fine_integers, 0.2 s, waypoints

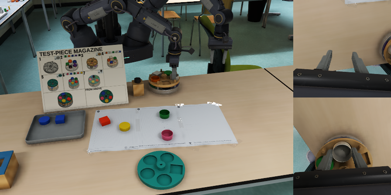R 364 289 79, 0 0 -100, 92 -39 0, 47. L 450 491 170, -1 0 -100, -35 -94 0, 49. Base. Camera 1547 -141 722, -83 19 -53, 24 97 -3
36405,28856,7861,-26158,-17334,-36,4718,45031,49101,17011,30892,-5510,-74,4949,0,0,0

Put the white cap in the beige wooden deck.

36389,28857,7472,-26162,-17333,-35,4274,45028,49103,17009,30897,-5512,-77,4949,0,0,0
